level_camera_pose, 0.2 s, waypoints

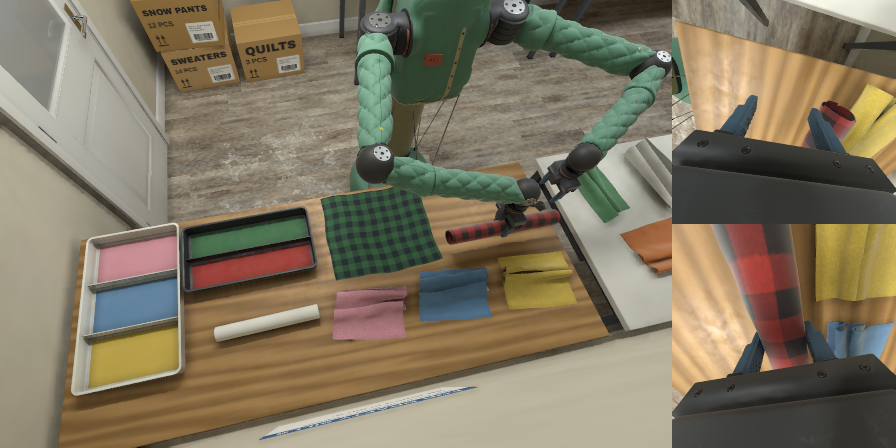R 615 1160 539, 3 99 -14, 20 -14 -97, 53. L 805 1121 674, 1 100 0, 21 0 -98, 72. Base. Camera 1272, 1 90 43, 100 -1 0
R654790385503599486520486403053 L701780418501600500521500402072 B500500500

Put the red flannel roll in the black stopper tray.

R650785387501600496520496402048 L701780418501600501521500402072
